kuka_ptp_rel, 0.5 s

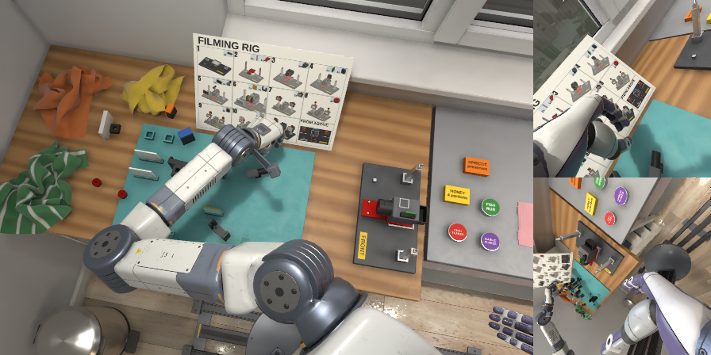R joints 39 64 -60 111 -58 65 -100, 365 -130 278, -47 88 4, 19 15 -97, 96, tips 15 -12 123, 21 106 124, 4 106 125, -13 107 122, -28 104 102. L joints -57 43 41 117 56 -41 1, 300 518 147, 4 0 -100, -99 -13 -4, 17, tips 15 -31 125, 24 -62 126, 6 -62 125, -10 -40 66, -22 -39 60. Torso joints 903. Base. Camera 15 219 1139, 21 23 -95, 74 -68 0

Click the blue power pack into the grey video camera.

R: PTP_REL {A1 0.14, A2 0.03, A3 0.05, A4 0.14, A5 0.02, A6 0.05, A7 0.23}
L: PTP_REL {A1 9.45, A2 -4.92, A3 11.14, A4 -22.17, A5 26.20, A6 -17.51, A7 -47.32}
L: GRIP(16.9)
SET_torso({t1 -1.4})
